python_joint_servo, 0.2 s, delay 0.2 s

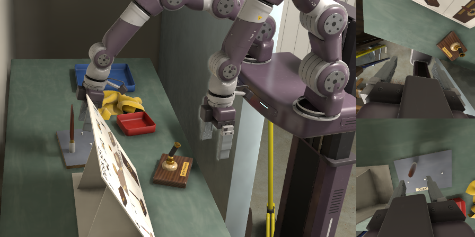R joints 2 58 9 73 0 28 1, 601 -211 963, 20 -1 -98, -6 -100 -1, 56. L joints -3 13 19 124 0 24 3, 351 173 1068, 0 0 -100, 0 -100 0, 94. Torso joints 831. Base. Camera 1005 1367 1847, -37 -81 -46, -92 37 8
right.servo_j([0.042, 1.017, 0.151, 1.280, 0.006, 0.487, 0.015])
right.gripper.move(0.056)
left.servo_j([-0.057, 0.226, 0.331, 2.168, -0.003, 0.416, 0.059])
left.gripper.move(0.094)
torso.move(0.831)
base.move(0.000, 0.000, 0.000)

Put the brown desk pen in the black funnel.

right.servo_j([0.041, 1.194, 0.052, 1.030, 0.004, 0.662, 0.017])
left.servo_j([-0.057, 0.225, 0.331, 2.170, -0.003, 0.416, 0.059])
